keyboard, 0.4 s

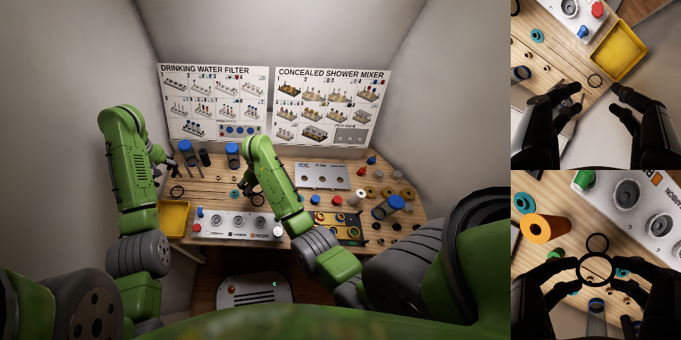R 7 742 361, 0 100 0, -84 0 -55, 42, tips 19 -30 131, 18 28 131, -18 29 131, -18 -28 130. L -313 624 348, 0 100 0, -81 0 -59, 42, tips 18 29 147, 18 -29 147, -18 -29 147, -18 30 147. Base. Camera 841, 0 86 51, 100 0 0

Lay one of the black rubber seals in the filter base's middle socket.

R> a40 f2 s62 q16 x15
